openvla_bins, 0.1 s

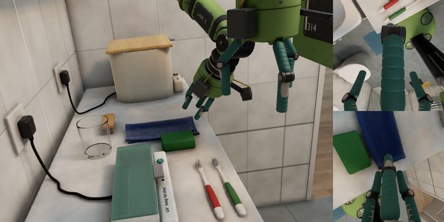R 74 -8 805, -30 59 75, -33 -80 50, 35. L 148 -21 458, 9 92 38, -10 -38 92, 102. Camera 1233, -9 -92 -38

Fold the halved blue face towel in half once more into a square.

127 125 131 119 130 118 87 128 128 128 128 128 128 255
